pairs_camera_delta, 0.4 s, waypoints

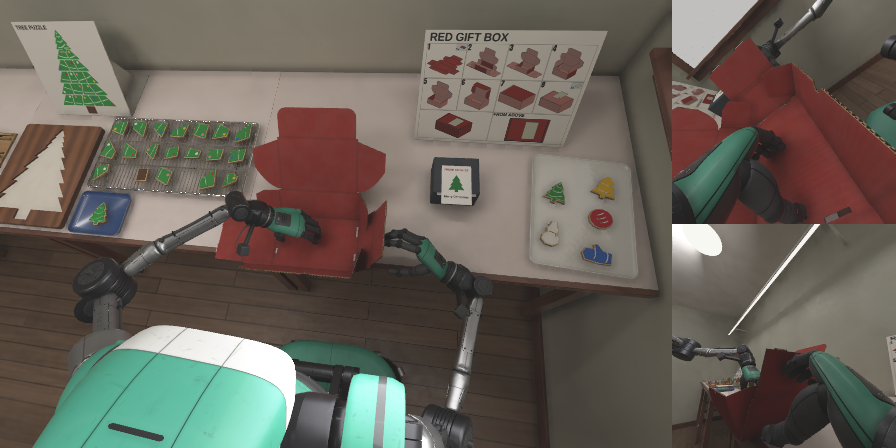R 134 83 908, -90 3 44, -26 -84 -48, 76, tips 15 1 124, 21 93 125, 4 92 125, -12 93 121, -27 91 108. L -105 44 1026, 14 37 92, -99 -1 15, 81, tips 15 1 124, 21 -94 126, 4 -96 125, -12 -95 122, -27 -94 107. Base. Camera 1764, -12 -37 -92

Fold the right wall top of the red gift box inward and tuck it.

R: position x=-5 y=-10 z=+2 rotation rx=+4.7 ry=+2.0 rz=-4.8 grip=+1 thumb thumb_x=+0 thumb_y=+0 thumb_z=+0 index index_x=+1 index_y=+0 index_z=+0 middle middle_x=+0 middle_y=+0 middle_z=+0 ring ring_x=+0 ring_y=+1 ring_z=+0 little little_x=+0 little_y=+3 little_z=-1 | L: position x=-1 y=+4 z=+10 rotation rx=-0.4 ry=-0.8 rz=+0.6 grip=-15 thumb thumb_x=-2 thumb_y=-6 thumb_z=+1 index index_x=+0 index_y=-1 index_z=+0 middle middle_x=+0 middle_y=+3 middle_z=+1 ring ring_x=+0 ring_y=+0 ring_z=+0 little little_x=+0 little_y=-1 little_z=+0 | base forward=+0 left=+0 turn_left=+0.0
